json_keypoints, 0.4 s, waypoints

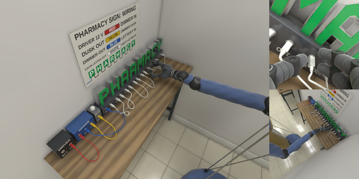R 830 -378 885, 96 -13 -24, 3 -82 57, 17, tips 0 -23 177, 15 17 178, -15 17 178. Base. Camera 427 470 1608, 38 -58 -72, -83 -56 1
{"arm": {"points": [714.9, -362.2, 913.7, 829.9, -362.6, 874.8, 830.9, -393.3, 896.1], "thumb": [0.0, -23.1, 177.2], "index": [15.2, 16.6, 178.0], "middle": [-15.2, 16.9, 178.0]}, "base": [0.0, 0.0, 0.000]}

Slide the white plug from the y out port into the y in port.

{"arm": {"points": [712.2, -361.5, 918.2, 827.2, -364.0, 880.2, 828.1, -390.8, 898.7], "thumb": [0.0, -18.3, 176.6], "index": [15.2, 16.5, 177.6], "middle": [-15.2, 16.6, 177.9]}, "base": [-0.7, 0.4, 0.000]}
